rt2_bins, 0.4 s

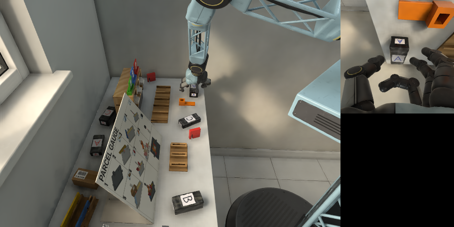R 760 -10 73, 37 -38 -85, 71 71 0, 68, tips 0 -47 176, 30 71 178, 0 44 178, -30 -25 119. Base. Camera 17 814 840, 57 -48 -67, -65 -76 0

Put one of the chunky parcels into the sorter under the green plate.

0 131 128 113 130 128 126 142 128 128 128 128 128 128 128 128 128 128 128 128 128 128 128
